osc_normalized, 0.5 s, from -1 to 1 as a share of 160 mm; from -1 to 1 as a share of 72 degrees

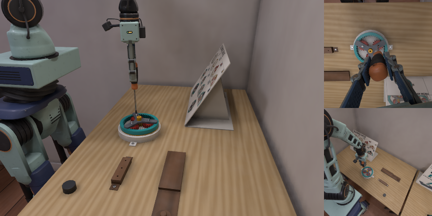R 339 95 222, 0 0 -100, -26 96 0, 31. Base. Camera 600 -701 466, -17 89 -42, 98 19 -1

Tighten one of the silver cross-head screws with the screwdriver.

[0.015, -0.010, -0.005, 0.000, 0.000, 0.827, 0.71, 0.000, 0.000, 0.000]
